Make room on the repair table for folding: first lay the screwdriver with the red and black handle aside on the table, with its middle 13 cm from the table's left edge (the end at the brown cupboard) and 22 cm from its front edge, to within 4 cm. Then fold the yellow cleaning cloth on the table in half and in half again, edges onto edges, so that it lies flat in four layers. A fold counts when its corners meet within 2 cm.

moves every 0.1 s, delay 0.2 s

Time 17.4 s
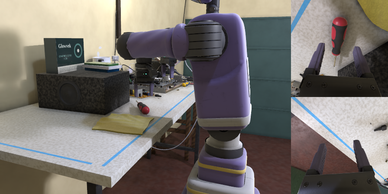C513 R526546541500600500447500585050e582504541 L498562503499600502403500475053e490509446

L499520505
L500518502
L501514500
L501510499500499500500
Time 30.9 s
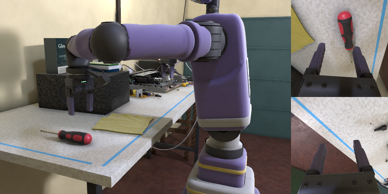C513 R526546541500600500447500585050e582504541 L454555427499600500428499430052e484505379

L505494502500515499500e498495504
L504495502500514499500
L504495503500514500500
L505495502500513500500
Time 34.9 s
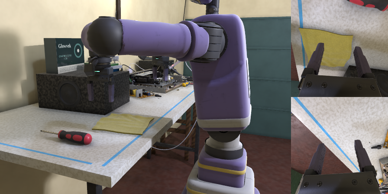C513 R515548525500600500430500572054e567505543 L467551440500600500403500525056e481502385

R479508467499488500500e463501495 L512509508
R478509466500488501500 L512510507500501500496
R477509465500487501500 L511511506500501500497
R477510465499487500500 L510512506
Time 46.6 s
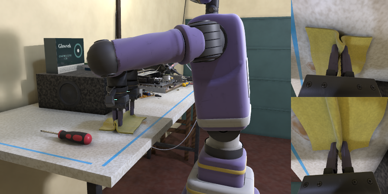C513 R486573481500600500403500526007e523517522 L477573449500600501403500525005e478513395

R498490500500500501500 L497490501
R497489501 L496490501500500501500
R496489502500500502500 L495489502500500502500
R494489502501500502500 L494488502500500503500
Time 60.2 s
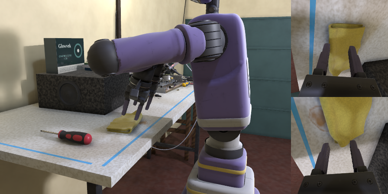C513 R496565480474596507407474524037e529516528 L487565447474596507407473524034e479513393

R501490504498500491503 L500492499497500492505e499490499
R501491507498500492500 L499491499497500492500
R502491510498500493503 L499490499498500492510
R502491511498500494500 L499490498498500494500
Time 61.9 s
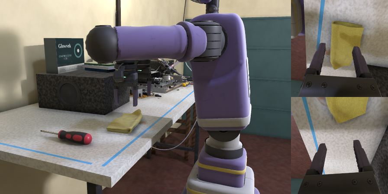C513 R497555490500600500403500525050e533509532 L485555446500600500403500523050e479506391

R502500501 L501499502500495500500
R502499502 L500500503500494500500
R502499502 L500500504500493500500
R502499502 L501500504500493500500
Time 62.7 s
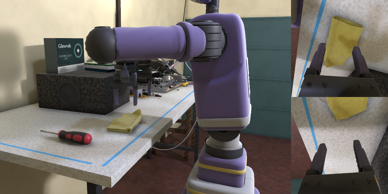C513 R497555492500600500403500525050e535509533 L484556449500600500400500504050e478507394

R503499504 L501501506500488500500
R503500504 L502502506500487500504
R502500504 L502502506500486500500
R502500504 L501501506500486500500
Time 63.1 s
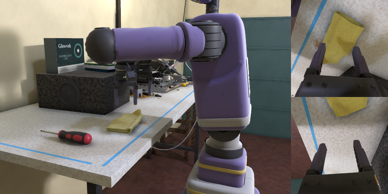C513 R498555494500600500403500525050e537509534 L484556451500600500401500486050e477507397

R502499504 L500502506500485500497
R502499504 L500503506500485500500
R503499504 L501503507501484501500
R503499504 L501503507501484501500
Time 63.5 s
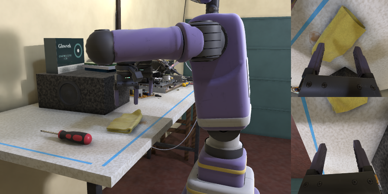C513 R498555496500600500403500525050e538509535 L484557454500600500407500464054e477508400

R503499504 L501503506500484500500e499500507
R503500504 L501503505500484500500
R503500505 L501503505500484500500
R503500505 L501503505500484500500
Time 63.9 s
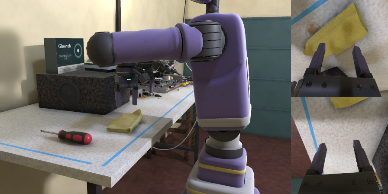C513 R499555498500600500403500525050e540509536 L484559457499600500418499442051e477509403

R502499504e502496501 L500503504501485500504
R502499503 L500504504501486500500
R502499503 L501505504500486500500
R502500504 L501505503500487500497
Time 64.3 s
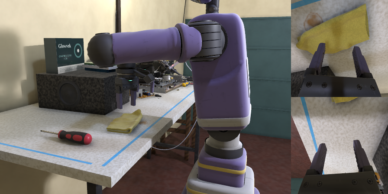C513 R500555500500600500403500525050e542508537 L484561460499600500434500425055e477510405

R502499503 L501504503500488500500
R502499502 L501504503500488501500
R501499502 L501504502500489501500
R501499502 L502503502501491500500
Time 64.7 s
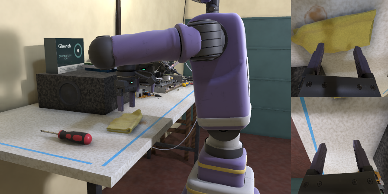C513 R500555502500600500403500525050e543508538 L484563462500600500450499413052e477512407

R502499502 L501503502501492500500
R502500502 L501503501500492500500
R502500501 L501503501500493500500
R502499501 L501503501500494500500
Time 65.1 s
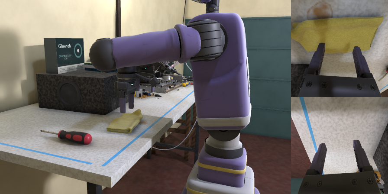C513 R501555503500600500403500525050e544508538 L484565463499600500463500407052e477513408

L501502500500495500500
R501499501 L501502500500495500500
L501502500500496500500
R502499500 L501501500500496500500
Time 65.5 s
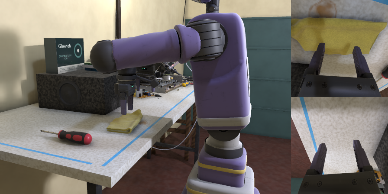C513 R501555504500600500403500525050e545508538 L485566463499600499472499404052e477514409

L501500499
hold
hold
hold
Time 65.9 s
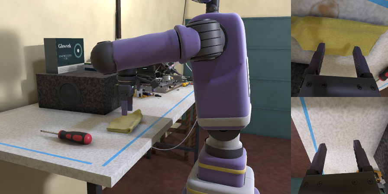C513 R501555504500600500403500525050e545508539 L485567464500600499476499403052e477515409

hold
R500500499
R500500498
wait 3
L501502499
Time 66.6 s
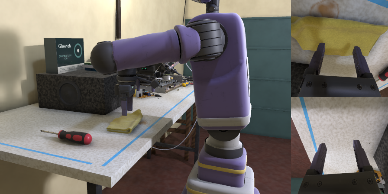C513 R501556504500600500403500525050e545508538 L485567464500600499476499403052e477515409

L501505499
L501508499
L501511499501500500500
L501512499
R501499499 L501512499
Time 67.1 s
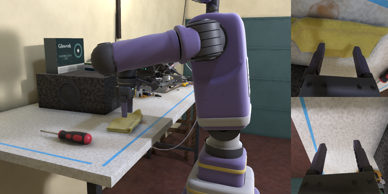C513 R501556504500600500403500525050e545508538 L485570464500600499476499403052e478517409

L501510499
L501506499
L501502499
hold
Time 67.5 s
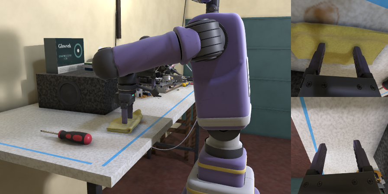C513 R501556504500600500403500525050e545508539 L485575464500600500476500403052e478519409

hold
L501500499
L501501499
L501502499
L501502499
hold
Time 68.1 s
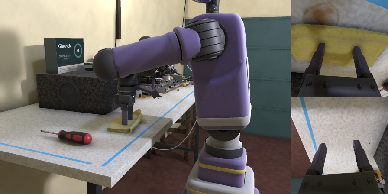C513 R501556504500600500403500525050e545508539 L485576464499600500476500403052e478519409

L501501499
hold
L501502499
hold
L501501499
L501501499500500500494
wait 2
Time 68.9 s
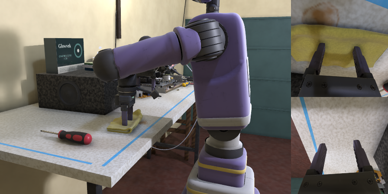C513 R501556504500600500403500525050e545508538 L485576464499600500476500403052e478520409

L501502499
L501502499500500500496
hold
hold
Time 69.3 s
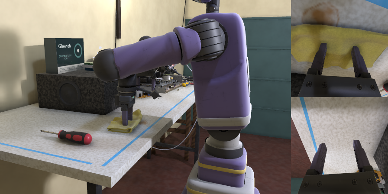C513 R501555504500600500403500525050e545508538 L485576464499600500476500403043e478520409

hold
L501501499500500500495
hold
hold
hold
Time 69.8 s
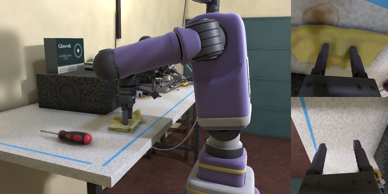C513 R501556504500600500403500525050e545508538 L485576464499600500476500403038e478520409

L501502499500500500496
hold
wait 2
L501501499500500500496
hold
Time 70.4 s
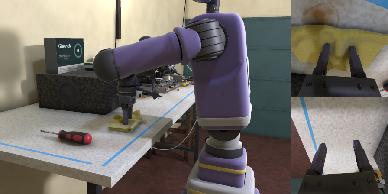C513 R501556504500600500403500525050e545508538 L485576464499600500476500403035e478520409

hold
L501502499
L500502499500500500495
hold
hold
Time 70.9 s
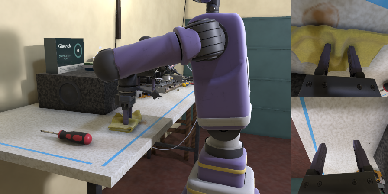C513 R501555504500600500403500525050e545508538 L485576464499600500476500403027e478520409

L501501499
L501501499500500500496
L501502499
hold
hold
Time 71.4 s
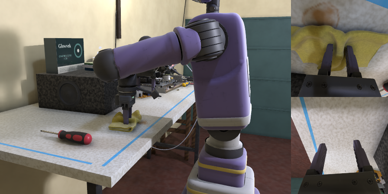C513 R501556504500600500403500525050e545508538 L485576464499600500476500403023e478520409

L501501499500500500495
hold
L501502498
hold
L501501499500500500495
hold
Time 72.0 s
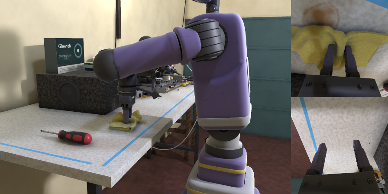C513 R501556504500600500403500525050e545508538 L485576464499600500476500403019e478520409

L501502499
hold
L501502499500500500495
hold
hold
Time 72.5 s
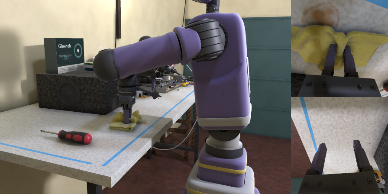C513 R501555504500600500403500525050e545508538 L485576464499600500476500403013e478520409

L500501499
L500501499500500500496
L501502499500500500504
L501502499501500500505
hold
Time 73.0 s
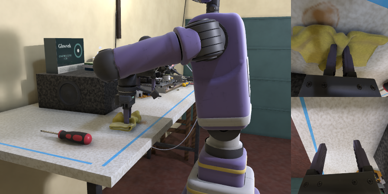C513 R501556504500600500403500525050e545508538 L485576464499600500476499403011e478520409

L501501498500500500504
hold
L501502499
hold
hold
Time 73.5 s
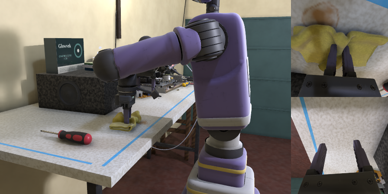C513 R501555504500600500403500525050e545508538 L485576464499600500476500403010e478520409

hold
L501499499
L501498499
L501497499
L501495499500500499504
L502494499
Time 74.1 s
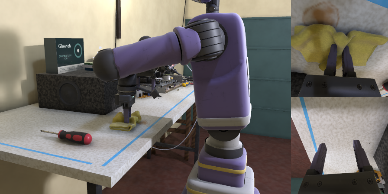C513 R501556504500600500403500525050e545508538 L485575464499600500476500403010e478519409

L502492499
L501490499
L501489499500499500500
L501488500
